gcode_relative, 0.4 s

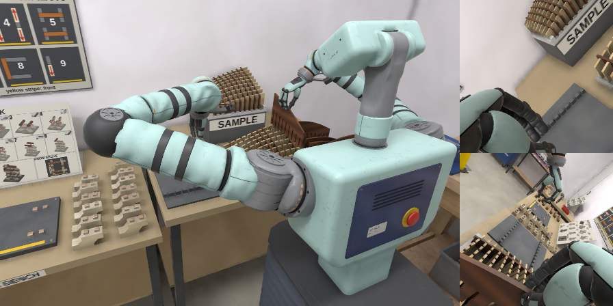R 524 -132 247, 1 8 -100, 9 99 8, 2, tips 12 31 104, 17 45 105, 3 47 105. L 461 242 221, 1 0 -100, -100 0 -1, 12, tips 13 -27 105, 18 -51 105, 3 -52 105. Base. Camera -317 493 658, 77 -36 -52, -40 -91 4

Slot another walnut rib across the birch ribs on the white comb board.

T1 G91 G1 X0.4 Y0.2 Z-8.1 A0.0 B0.0 C0.0 S0.0
T2 G91 G1 X0.0 Y0.0 Z0.0 A0.0 B0.0 C0.0 S12.1
